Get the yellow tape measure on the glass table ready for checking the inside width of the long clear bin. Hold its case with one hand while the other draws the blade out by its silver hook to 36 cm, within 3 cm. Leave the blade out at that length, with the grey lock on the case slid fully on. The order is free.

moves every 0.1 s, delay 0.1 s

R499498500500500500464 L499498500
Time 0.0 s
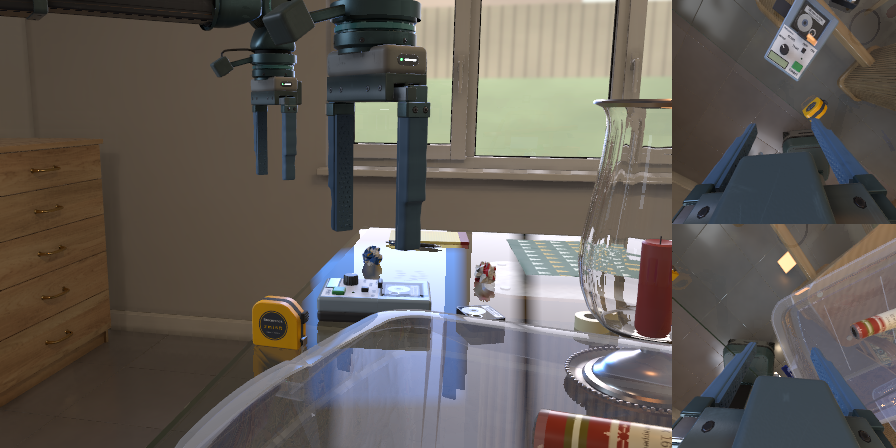C510 R509527377500600500555500416080e485464367 L478527494500600500555500416080e456464480

R499498502501499500500 L499498498501499499500
R500498505502496500500 L499498496
R501498509503493499500 L499498493503498498500
R502498513503491499500 L499498492504496497500
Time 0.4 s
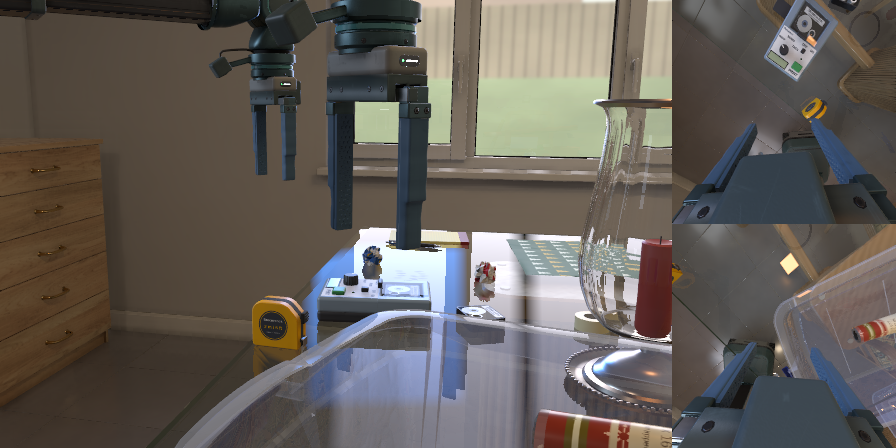C510 R509527379500600502558501418072e486464367 L478527493501600501556500417080e456464479

R502498517505488499500 L499497489505495496500
R503497521506484499500 L499497486506494495500
R503497523507483499500 L499496484507493495500
R503497524507482499500 L498495484507493495500
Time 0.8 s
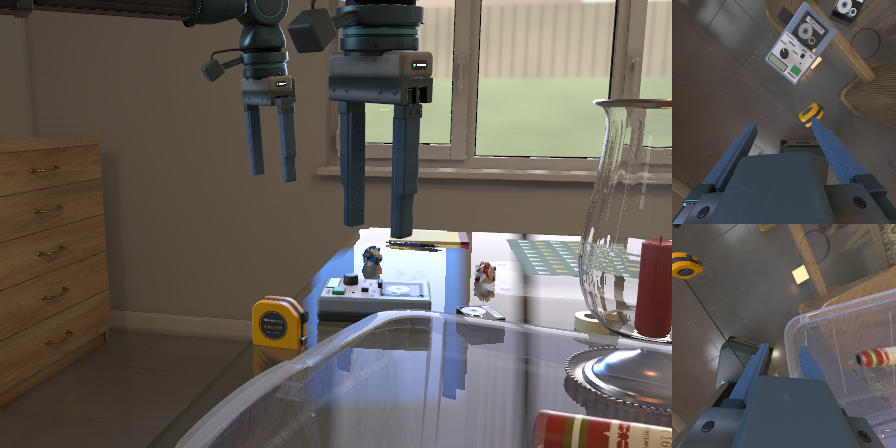C510 R510527386500600509573506431044e487464370 L478527488507599509562503422080e452464470

R503496524507482499500 L499495484507493494500
R503496524507482499500 L499494484507493494500
R503495524507483499500 L499494484507493494500
R503495525507483499500 L499493484507493495500
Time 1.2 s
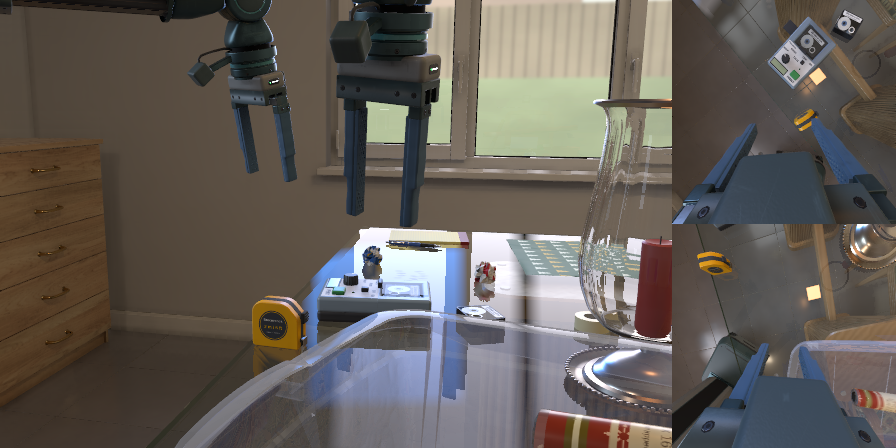C510 R512526397498598519588511453044e490464374 L478525482513597520570506429080e448464458

R502495525508482499500 L498492484508493495500
R502494524508482499500 L498492484507493495500
R502494523507482499500 L498491484507493494500
R502494524507483499500 L499490485507493494500
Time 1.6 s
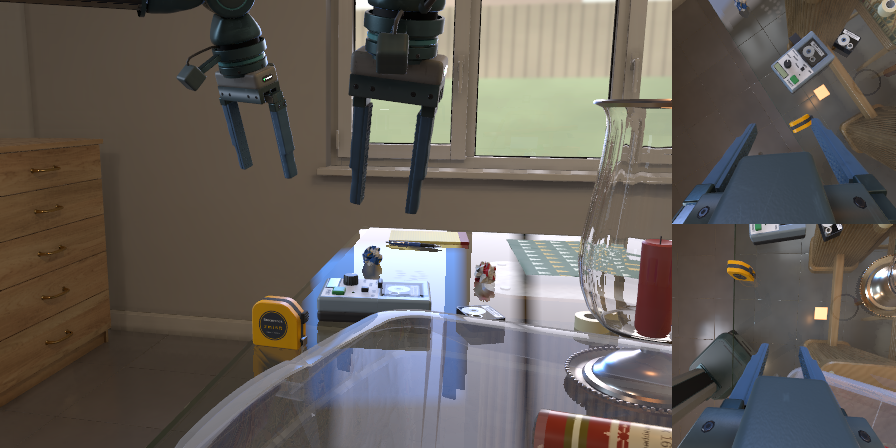C510 R513525407493596528597513479044e494464378 L477523475517593532578507438080e444464446

R502493524507483499500 L498490484507494495500
R502493524507482499500 L498490484507494495500
R502493524507482499500 L498489484507493495500
R502493524507483499500 L498488485507493494500
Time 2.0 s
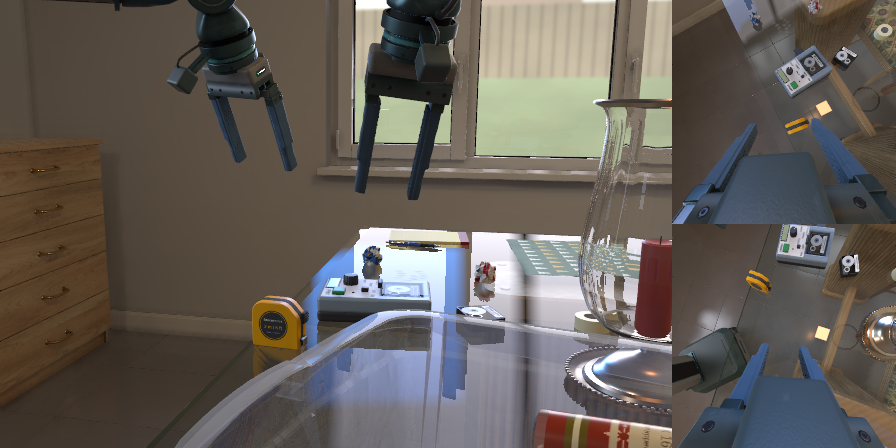C510 R514523417486593534599513506044e500464383 L477519468520588544584507446080e440464434

R502492523507483499500 L498488485507493494500
R502492523507482499500 L498488484507493495500
R502492523507482499500 L498487484507493495500
R502493523507482499500 L498487484507493494500
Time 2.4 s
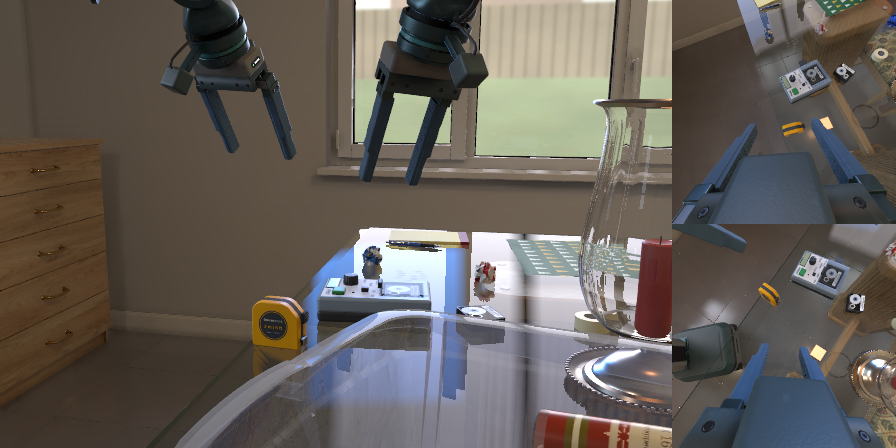C510 R515520428477589539594510533044e507464390 L477515462522581555590506456080e438464422

R501492523507483499500 L497486484507493494500
R501492522507483499500 L497486484507493495500
R501493520507484499500 L497487486507494495500
R501494517506487500500 L498489488506495496500
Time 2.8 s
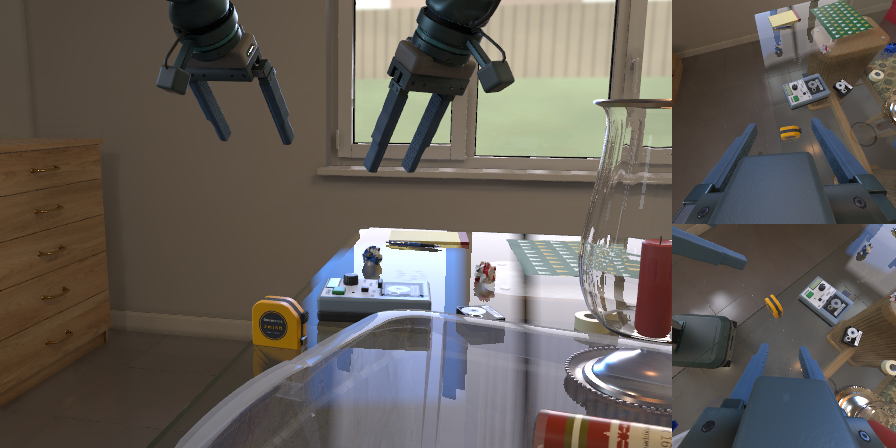C510 R516518437468586541583504556044e514464398 L476510455522573565594502466080e437464411

R501494514504490500500 L498491491504496497500
R500495510503492500500 L498493493503497498500
R499496506 L498494496502498499500
R499498502501498500500 L499497498501499499500
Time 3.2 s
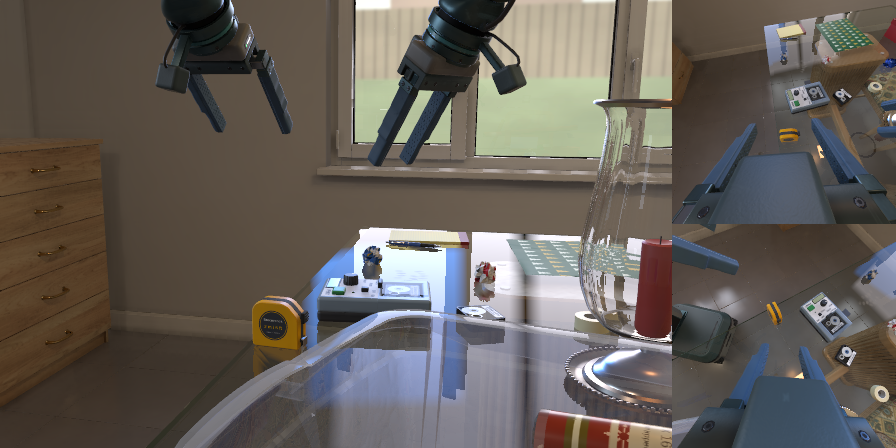C510 R517517443462583540574501567044e519464404 L476507452521568570596500471080e437464405

hold
hold
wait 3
R498498499 L498498500
hold
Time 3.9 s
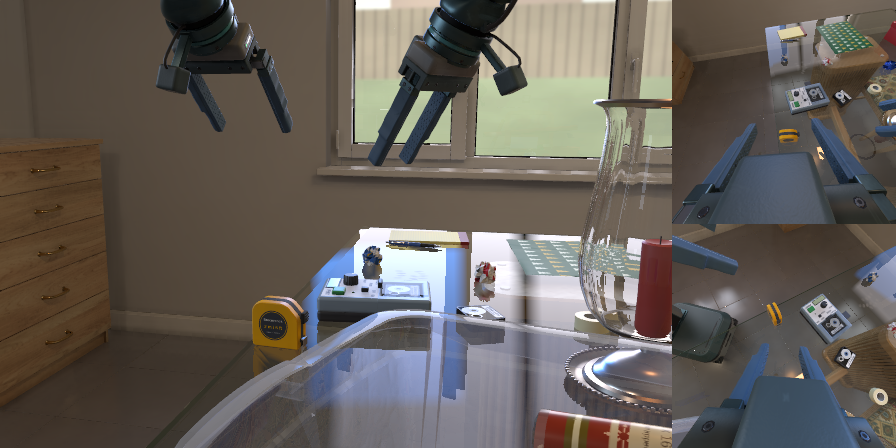C510 R517517443462583541573500568044e519464404 L476507451521568570596500472080e437464404

hold
hold
R499499500 L499499500
R499502500e500504500 L498502500e500504500
R499507500e500509500 L498507499e500509500
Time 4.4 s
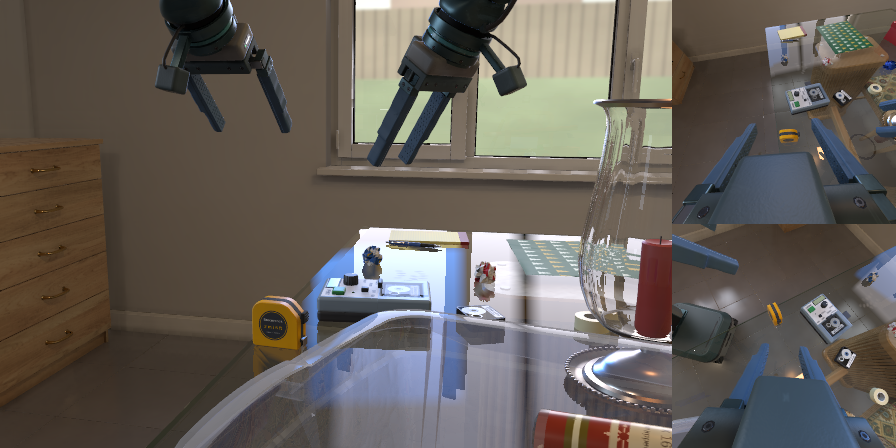C510 R517517443462583541573500568044e519464404 L475507452521568570596500472080e437464404

R499512500e500514500 L499513499e501514500
R499517500e499519500 L500517500e501519500
R499522500e499521501 L499522500e501521501
R499526500e497523502 L499526500e501523502
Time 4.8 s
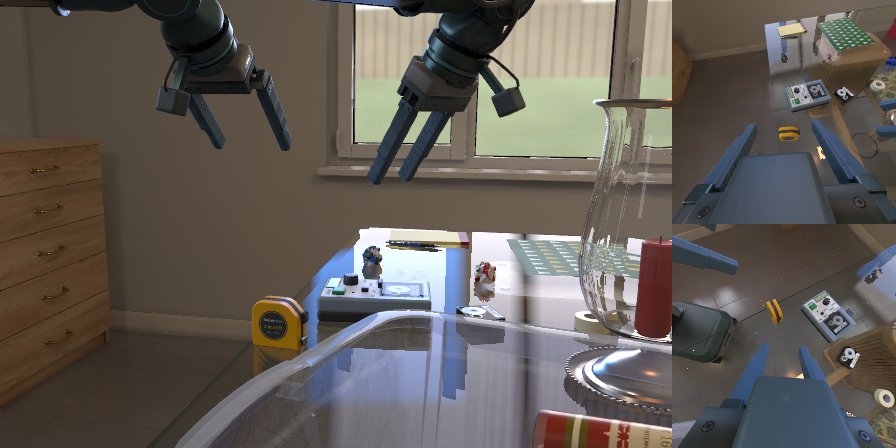C510 R517523443462583540573500568044e519470404 L475514451521568570596500472080e437470404

R499528500e497523502 L499528500e501523503
R499527500e498523501 L499526500e501523502
R499525500e499523500 L499524500e500523500
R499525500e499523500 L499524499e501523500
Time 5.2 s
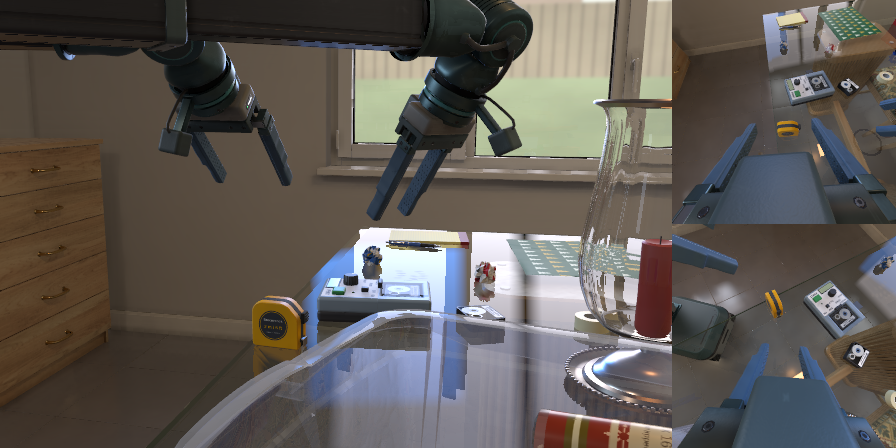C510 R517535443463584539573500568044e518482405 L475526452520569569596500472080e437482405

R499525500e499523500 L499524499e501523500
R499525500e499523500 L499524500e500523501
R499525500e499523500 L499524500e501523501
R499524500e499523500 L499524500e501523501
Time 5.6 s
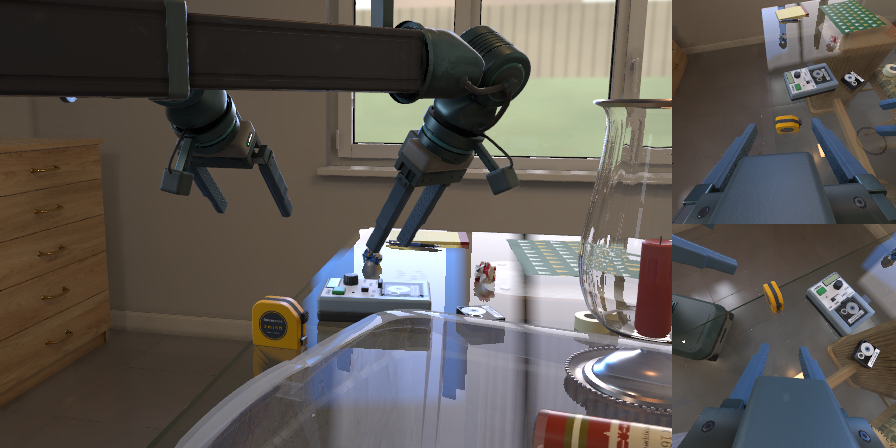C510 R517544443463584539573500568044e518490405 L475535452520569569596500472080e437490405

R499524499e499523499 L499524500e500523500
R499524499e499523499 L499524500e500523500
R499526500e499523500 L499525500e501523501
R499525500e499523501 L499524500e501523500
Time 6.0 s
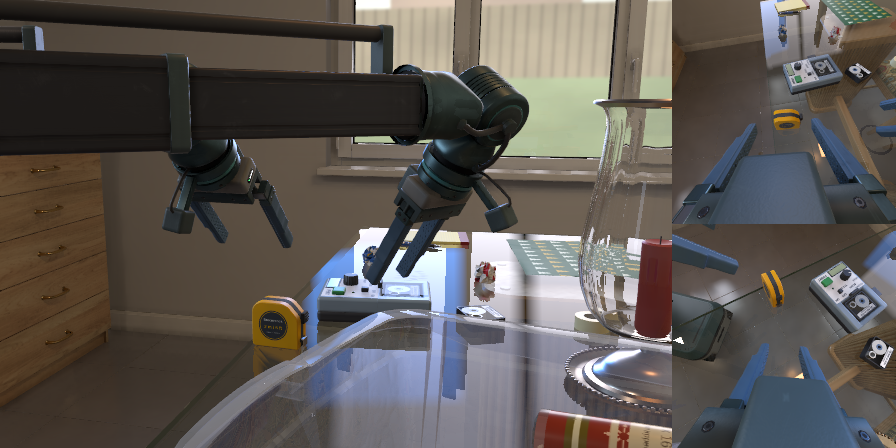C510 R517554443463584540573500568044e518500405 L475545452520569569596500472080e437500405

R499525500e499523500 L499524500e501523500
R499525500e499523500 L499524499e501523500
R499525500e499523500 L499524499e501523500
R499525500e499523500 L499524500e501523500
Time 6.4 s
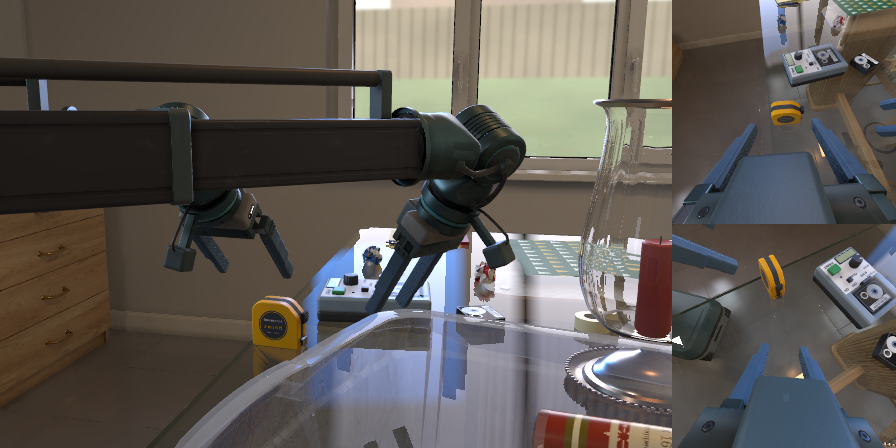C510 R517564443463584539573500568044e518510405 L475555451520569569596500472080e437510405

R499525499e500523500 L499524500e501523501
R499524500e500523499 L499524500e501523500
R499522500e501523499 L499522500e500523499
R500518500e502522497 L499517500e500522498
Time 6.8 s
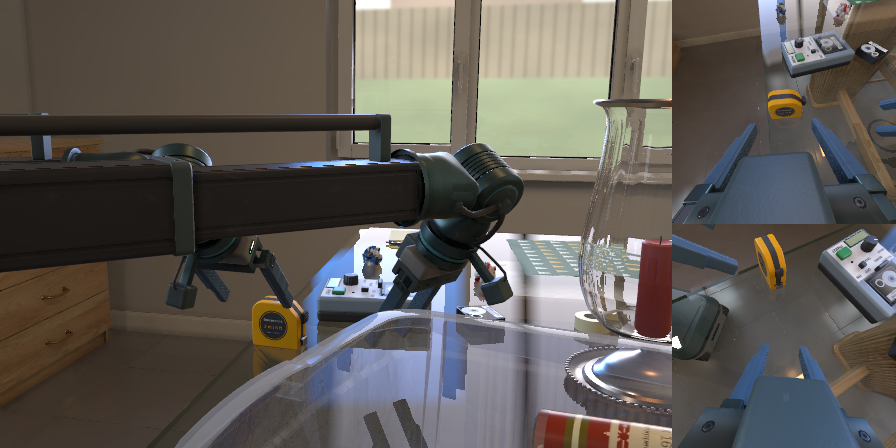C510 R517574443463584540573500568044e518520405 L475565452520569569596500472080e437520405

R500512499e502516498 L499512499e500516498
R499505500e500508499 L499506499e500508499
L499500500
R499498500
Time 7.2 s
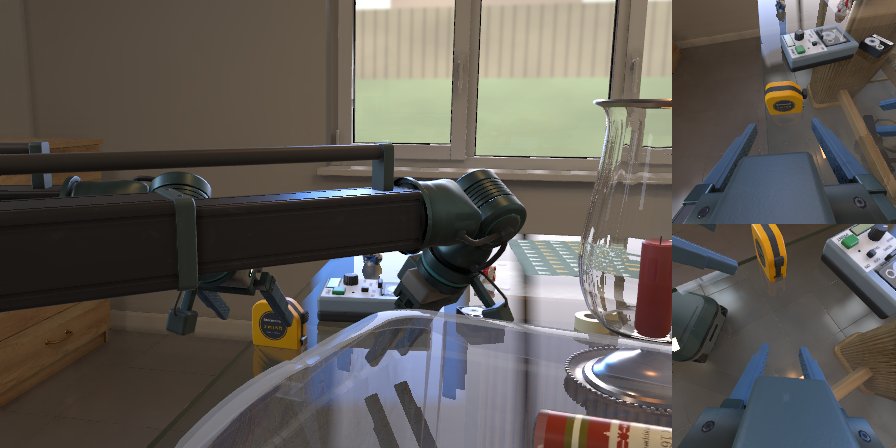C510 R517579443462583541573500568044e519527404 L475570451521568570596500472080e437527404

hold
hold
L501499505
L502499510
L504499516500499500500
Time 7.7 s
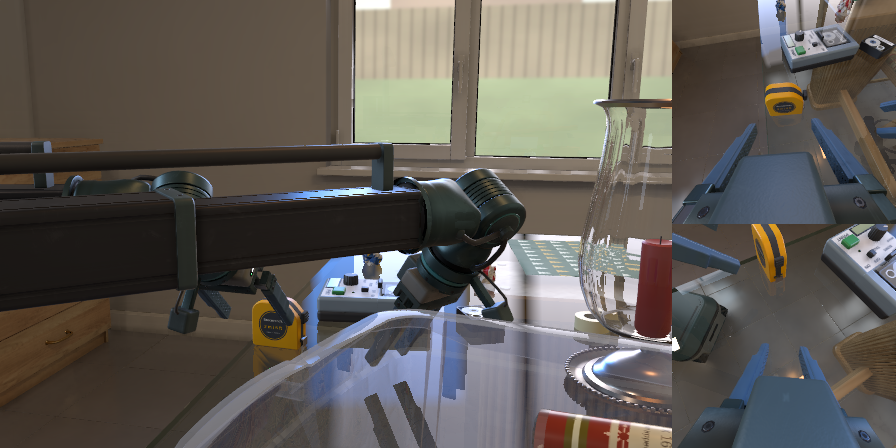C510 R517579443462583541573500568044e519527404 L476569453521568570596500472080e437527405

L506500519499498500500
L507501522
L506500522
L504500518499500500500
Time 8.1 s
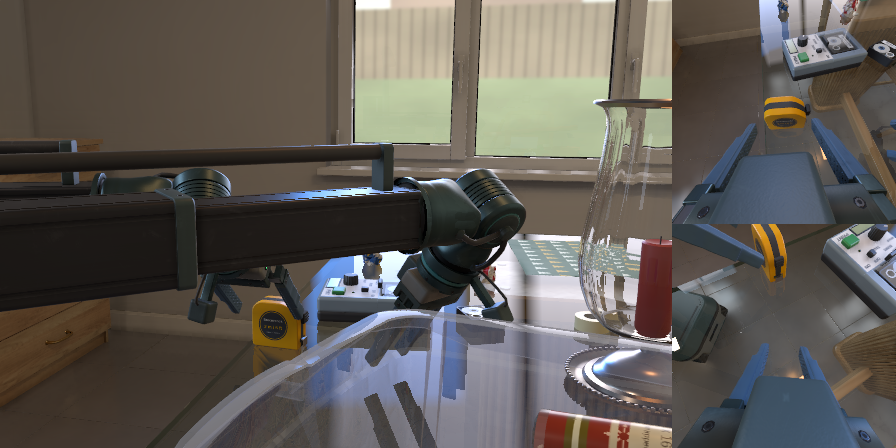C510 R517579443462583541573500568044e519527404 L478570461519569570596500473080e441527411

L503500512
L501499506
hold
L499499500
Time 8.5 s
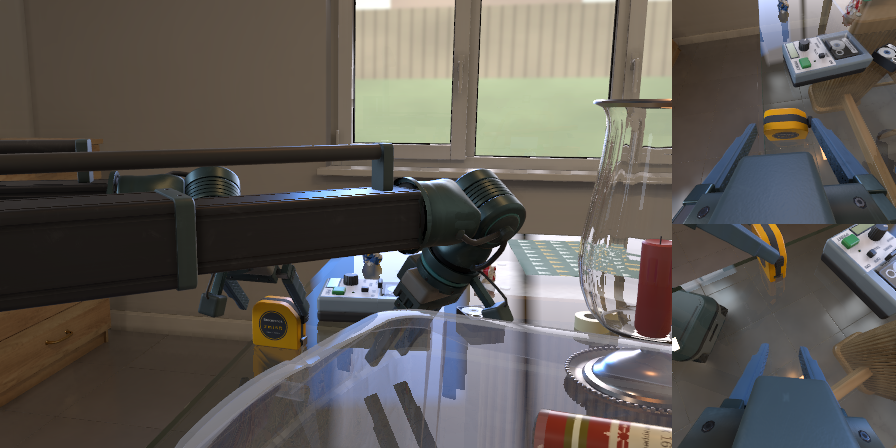C510 R517579443462583541573500568044e519527404 L480571466519570569596500473080e443527417

hold
L499499500500500500496
L500499501
L500499501500501501496
L500499501
L499499500500501500496
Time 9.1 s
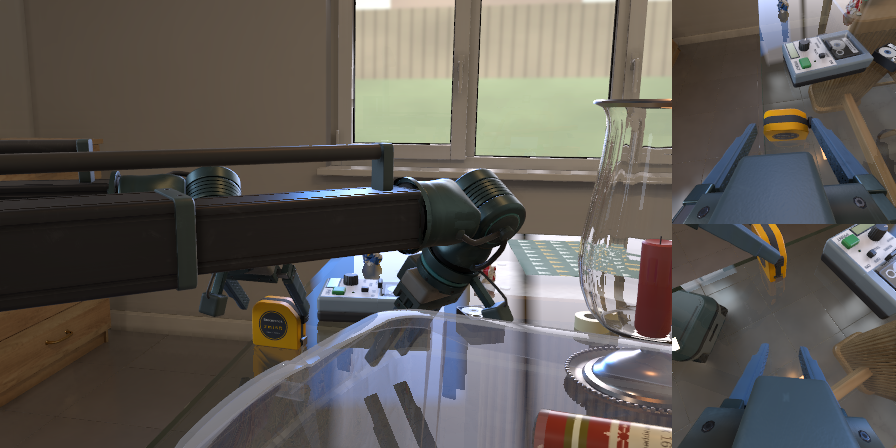C510 R517579443462583541573500568044e519527404 L480571466519570569596500473076e443527417

hold
L499498500500500500496
hold
L500498500500500500496
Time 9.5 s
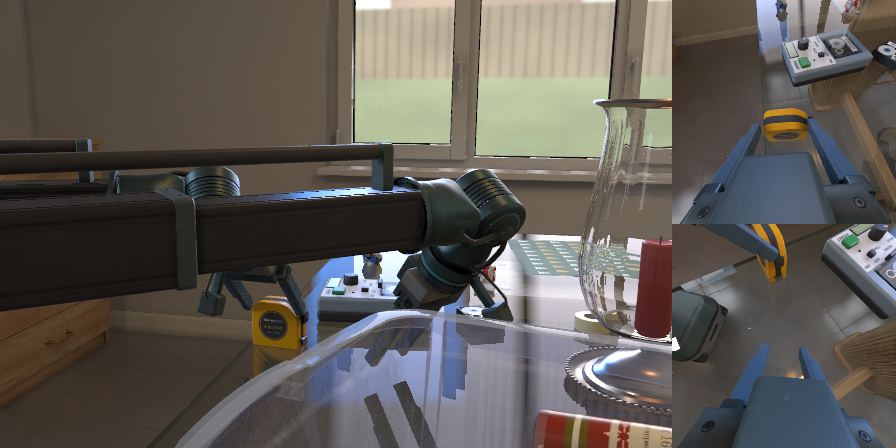C510 R517579443462583541573500568044e519527404 L480571466519570568596501472068e443527417

hold
L499499499500500500496
hold
L499499500500500500496
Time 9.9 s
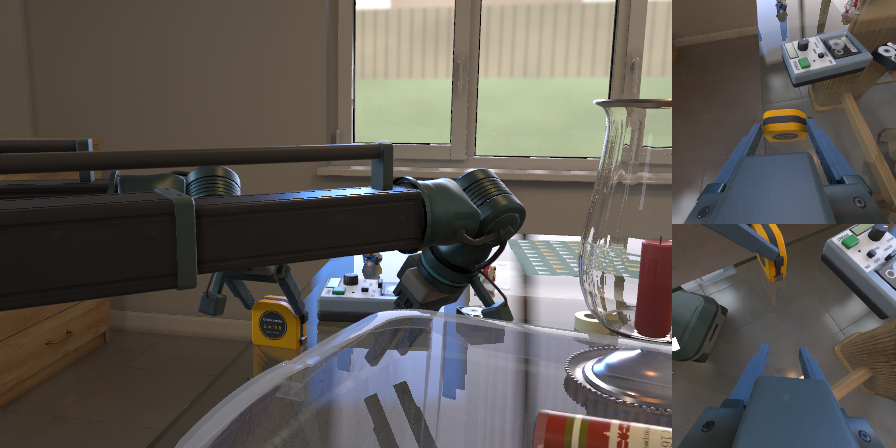C510 R517579443462583541573500568044e519526404 L480571466520570569596500472064e443526417

L500499501500501500505
R497498502 L500499503500504500500
R494499506 L500499506500508500500
R490499510500500499500 L500499509500511500500
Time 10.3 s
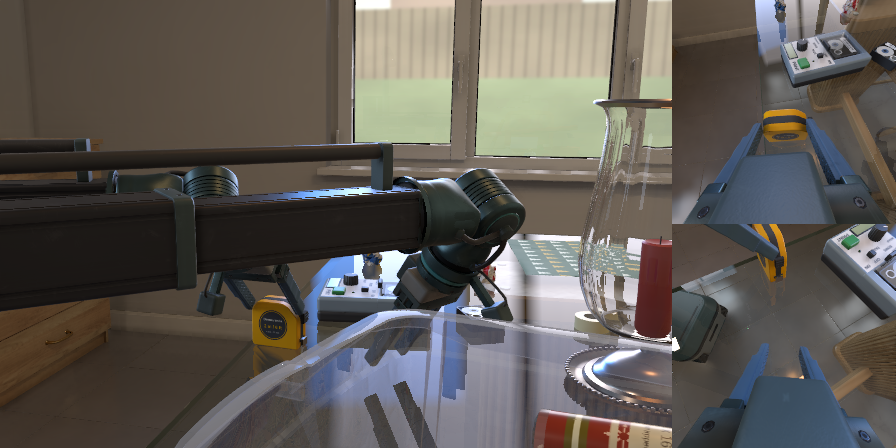C510 R516579443462583541573500568044e519526404 L480571467522570568595500470064e442526418

R486500515 L501499511500514501500
R483501519499501499500 L502499512500515501500
R480501523498501498500 L503499512500516501505
R478502526498500498500 L504500512500517501500
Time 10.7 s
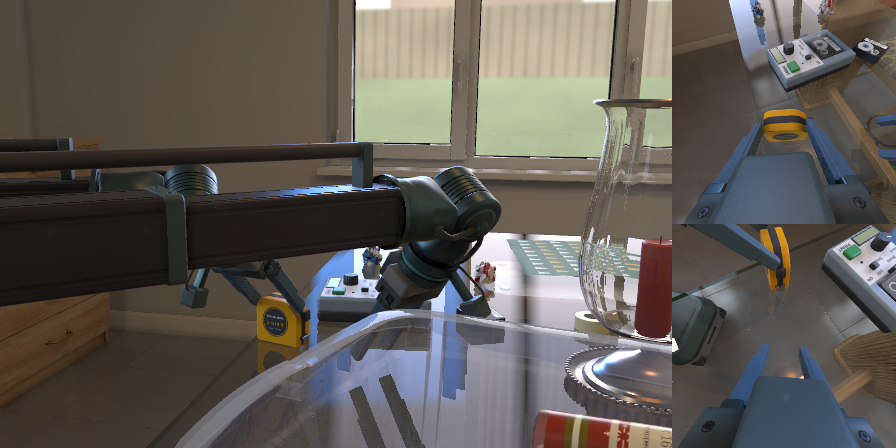C510 R511579449463584540574500568044e513526410 L481571470535570562588499452063e435526424

R477502526498500498500 L504500512501516502500
R477502526498500498500 L504500511501515502500
R479501523 L504500510501513501500
R484500518 L503500508501509501500
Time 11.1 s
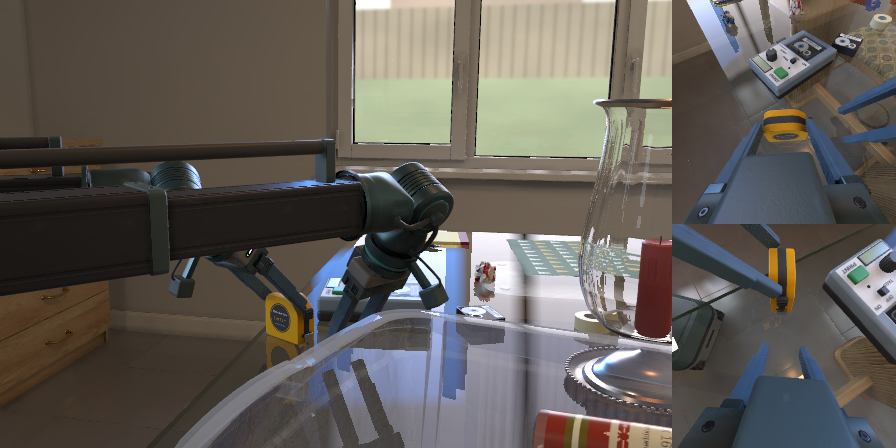C510 R502581460466586538574500568044e504526420 L483570475548570552574499433063e429526432

R490499510 L502499505501505501500
R496499504500500500500
hold
hold
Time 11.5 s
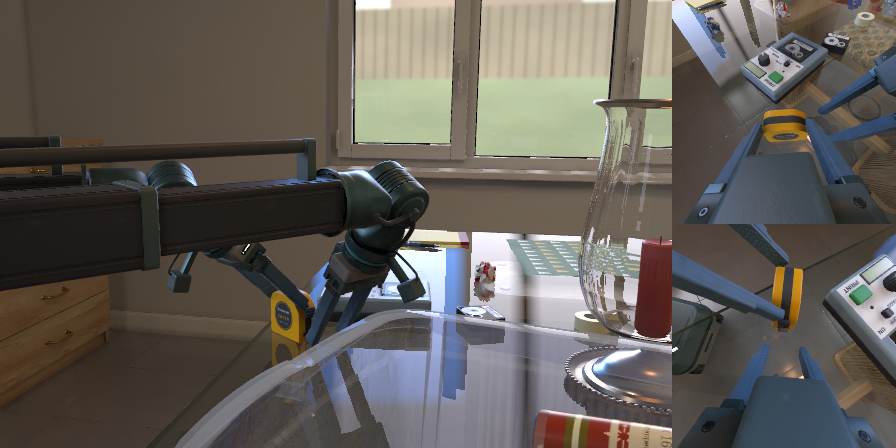C510 R497581465466587537574500568044e499527425 L484570477553570548568498427063e427527436

hold
R497500502499500500481
R494501505499500499500
R492502507498500498500
R492502506498501498500
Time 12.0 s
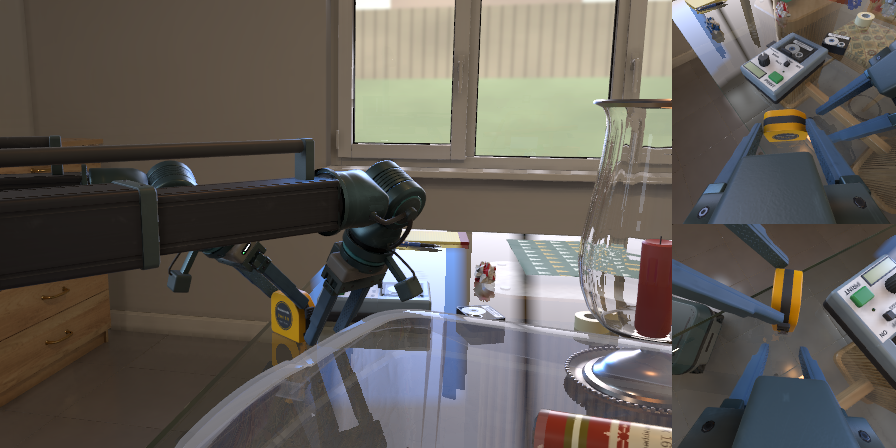C510 R496581466467587536574500568044e498527427 L484570477553570548568498427063e427527436

R492501506498501498500
R493500506
R494499505 L499500501501500501500
R496498504
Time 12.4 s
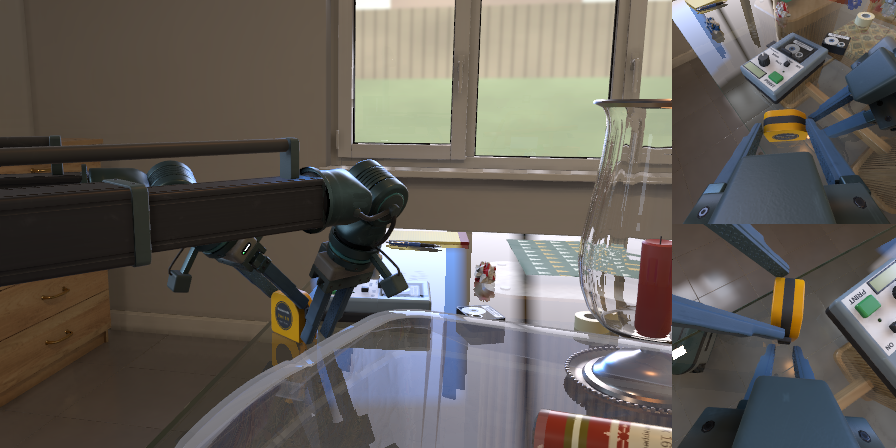C510 R493582468469589534574500567025e494527430 L484570477553570548568498427063e427527436

hold
hold
hold
R499499500500500500475
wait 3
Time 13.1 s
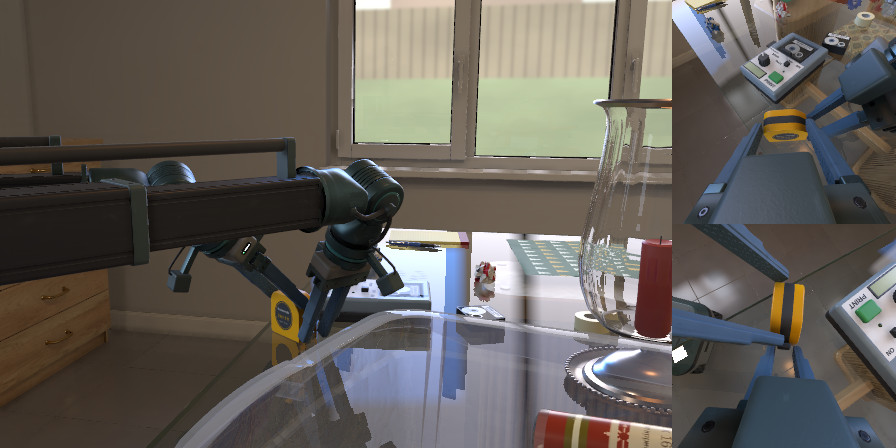C510 R492582469469589534574500567025e493527431 L484570477553570548568498426063e427527436

hold
hold
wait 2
R505498495
R511498488
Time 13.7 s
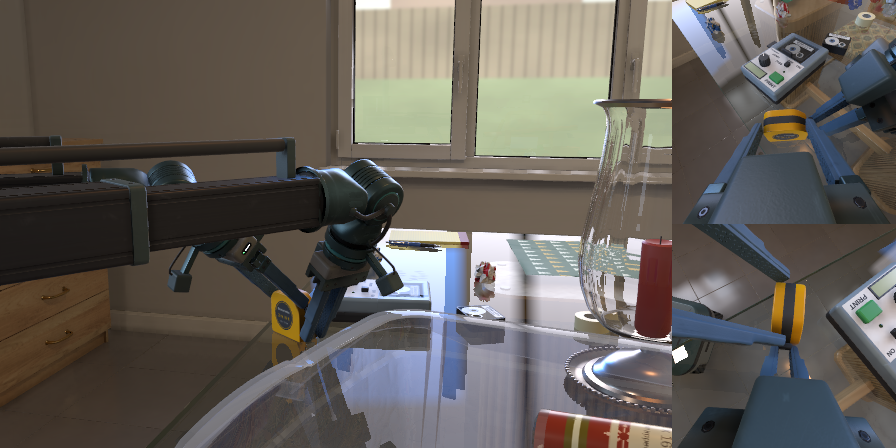C510 R492582469469589534574500567015e493527431 L484570477553570548568499427063e427527436

R519498479501500500500
R525498472
R531498465
R535498460
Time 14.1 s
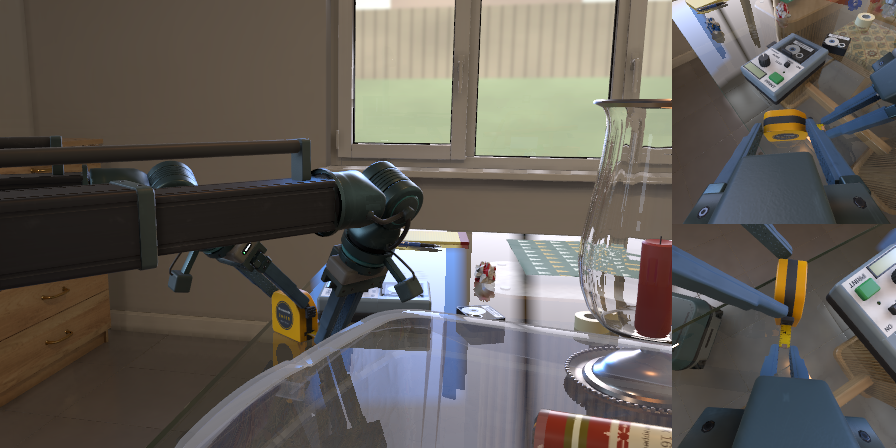C510 R499582462469589534574500567015e499527424 L484570477554570548568498427063e427527436

R537498458
R537498458
R536498459
R536498459
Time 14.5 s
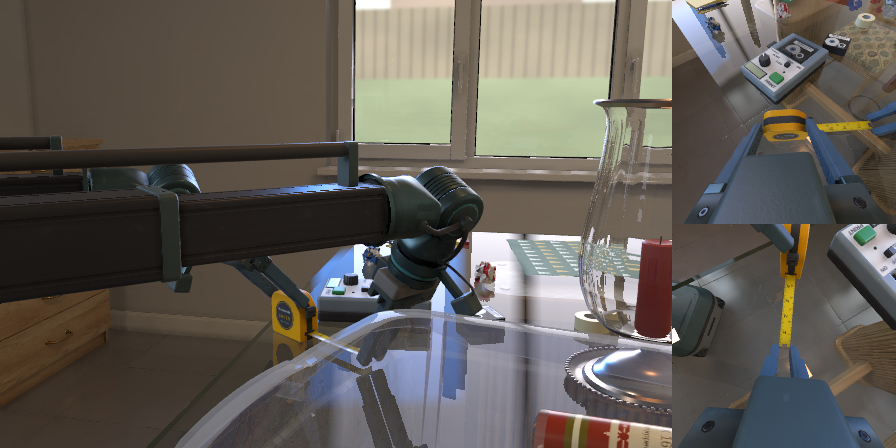C510 R514582446469589535574500567015e512527410 L484570477553570548568498427063e427527436

R536498459500500500500
R536498459
R535498459
R535498459
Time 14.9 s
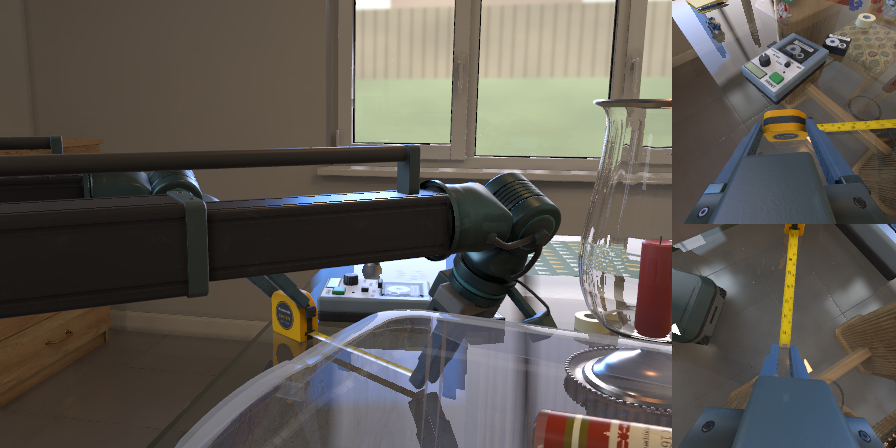C510 R529582429469588535574500567015e526527395 L484570477553570548568498427063e427527436

R535498460500500500500
R535498461
R532498464
R527498468500501500500
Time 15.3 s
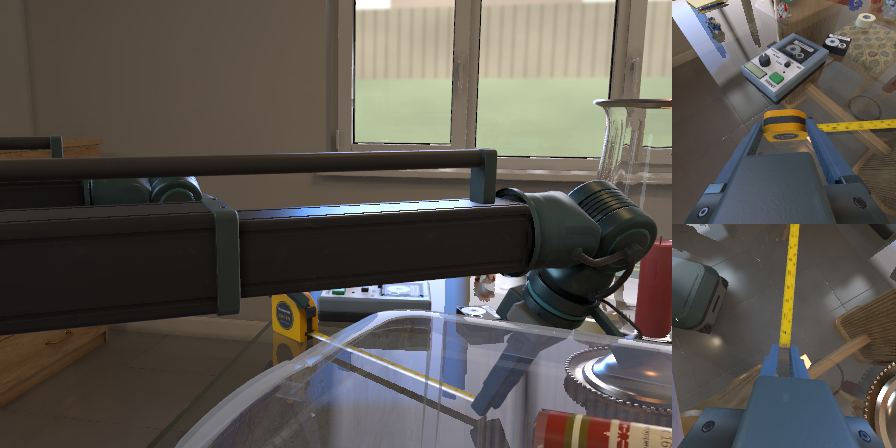C510 R544582412468588535574500568015e541527381 L484570477553570548568498427063e427527436

R520498476
R514498483
R507498492
hold
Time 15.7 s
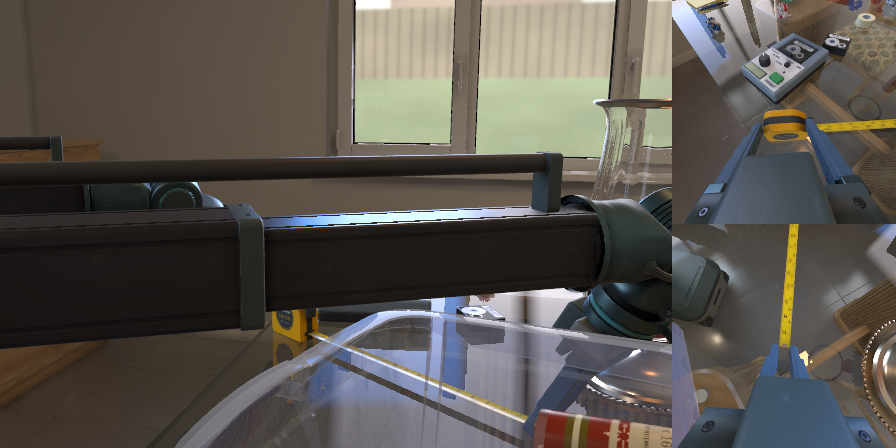C510 R554582402468588536574499567015e549527371 L484570477553570548568498427063e427527436

hold
hold
L499500500502501503514
R500498500 L500500499503501504509
L500501499
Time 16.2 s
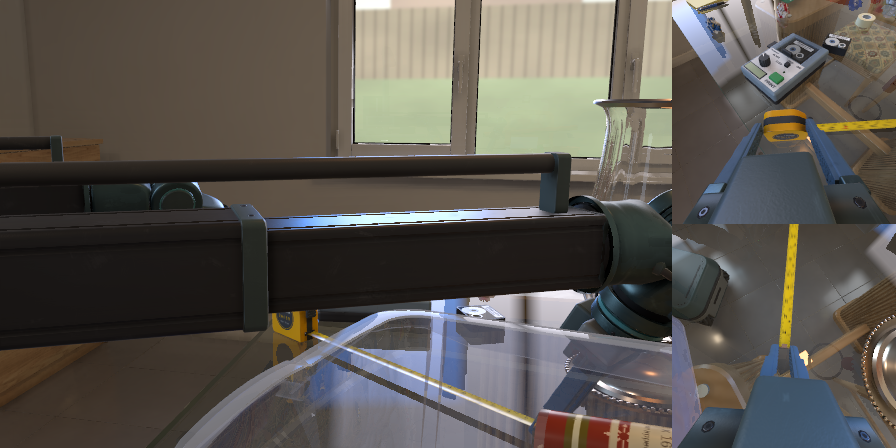C510 R554582401468588535574500567015e550526371 L484570477553570548568499427063e427526436

L501502498501501503500
L502504498499501504500
R499498499500500500500 L502505498499500504500
R499498499 L501506499498500505500
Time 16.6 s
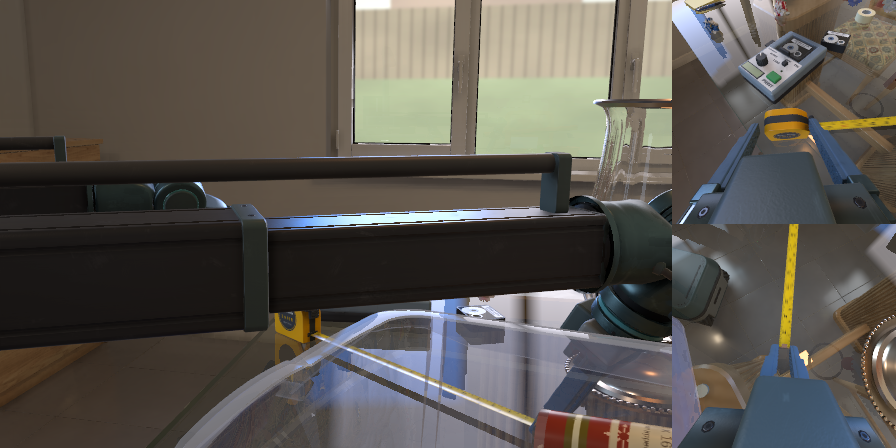C510 R554582401468588535574500567015e550527371 L485571476552571548568500426072e429527436

L500506500498500505500
L500506502498500504500
L499505501498500504500
L499504501498500503500
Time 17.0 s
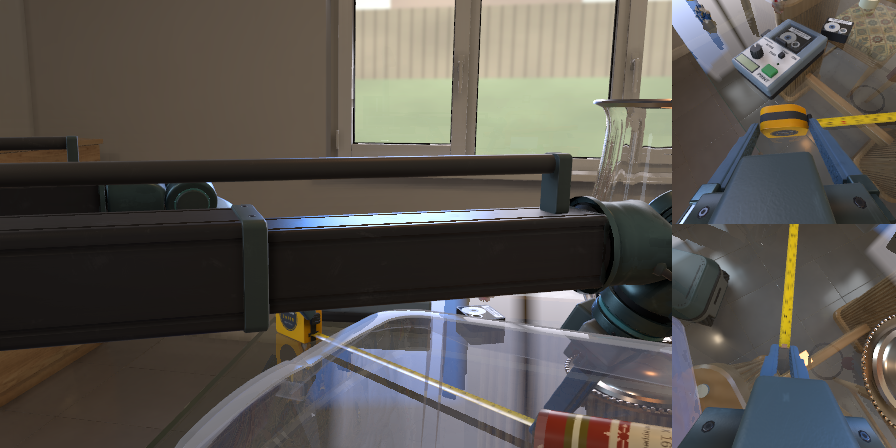C510 R554582401468588536574500567015e550527371 L486574475548575545567501426072e432527437

L499502501499500502500
L498502501499499502500
R500499500
hold
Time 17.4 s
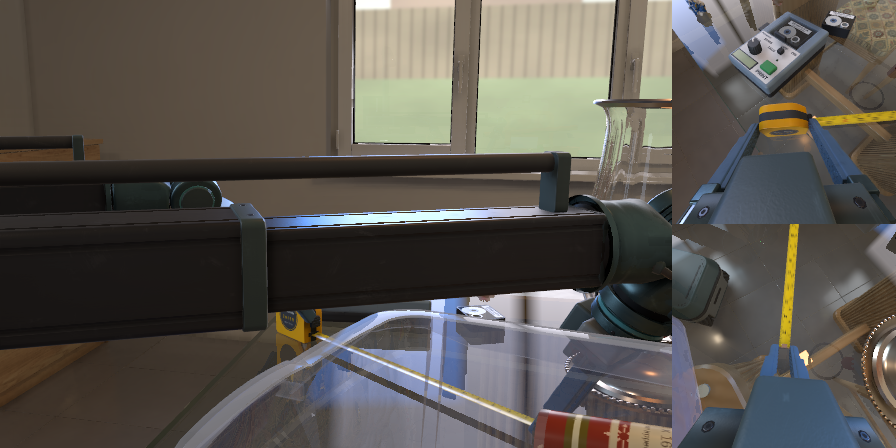C510 R554582401469588535574500567015e550526371 L486575475547577543567500426072e433526438

hold
R500499500500500500523 L499499501502500502508
L499498501503500501500
L499495501503500499500
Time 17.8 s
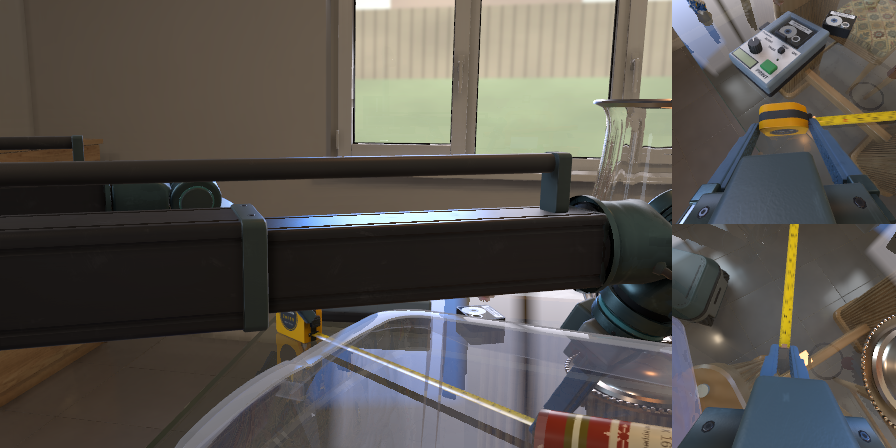C510 R554582401468588535574500567015e550527371 L486575475547577543567501426072e433527438

R499498499 L499493501504500498500
L499491500504500497500
L500492500503500497500
L499494500502500498500
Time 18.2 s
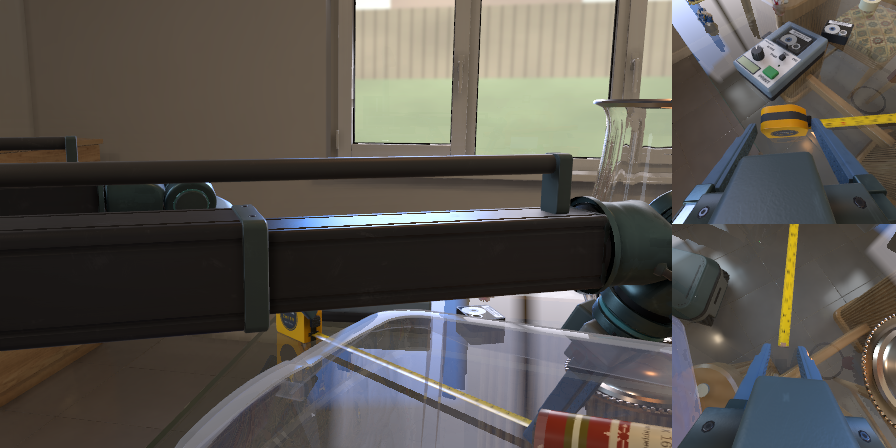C510 R554582401468588535574500567038e550527371 L486573476549573547568502426080e431527436

hold
hold
hold
R499496500 L499496500
R499490500e501492500 L499490500e501492500
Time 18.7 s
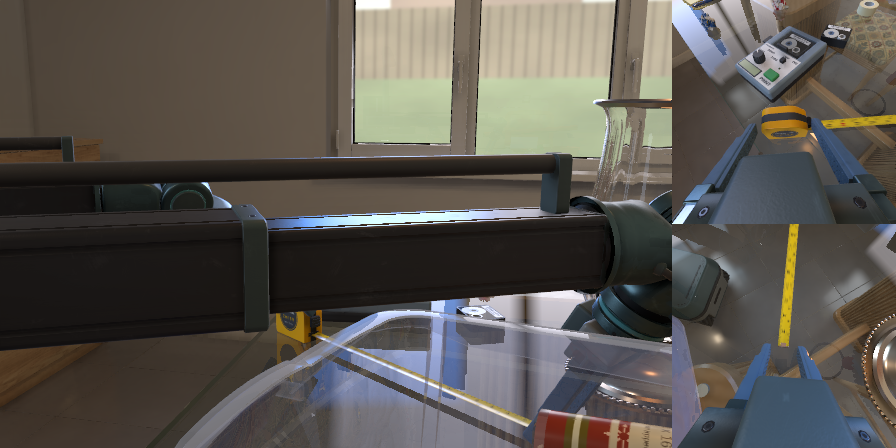C510 R554582401468588535574500567038e550527371 L486572475550572548567502426080e431527436

R499482500e501484500 L499482500e501484501
R499474500e502479499 L499475500e500479500
R499469500e504477498 L499470500e498477499
R499468500e504477498 L499469500e498477498
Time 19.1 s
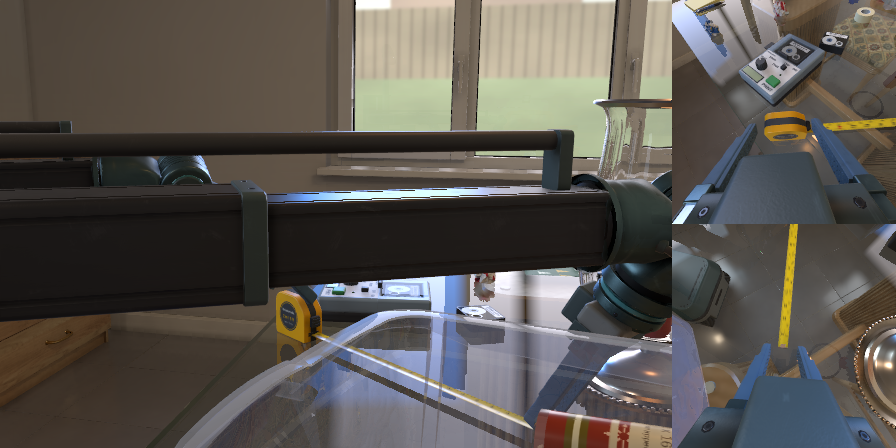C510 R554576401468588536574500567038e550521371 L486566476550572548567502426080e431521435

R499470500e503477499 L499470500e499477499
R499471500e502477500 L499472500e500477500
R500472500e501477501 L499474500e501477500
R500476500e500477503 L499477500e503477502
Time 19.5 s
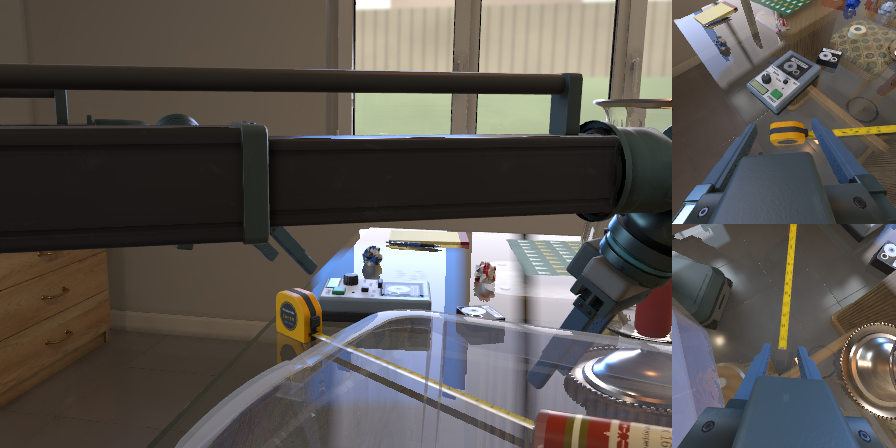C510 R554566401467587537574500567038e551511370 L486555476551571549568502426080e430511435

R499483500e499483503 L499484500e503483502
hold
R499498500
hold
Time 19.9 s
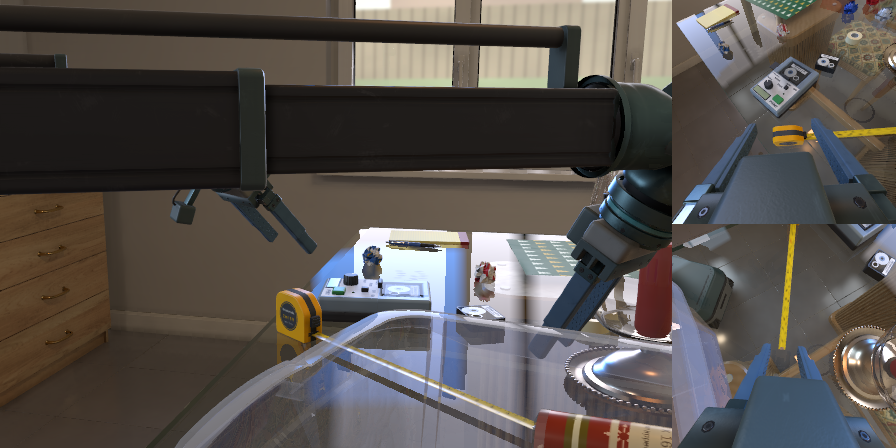C510 R554559401468588535574500567038e550504371 L486549476550572548568502426080e431504436

hold
hold
hold
hold
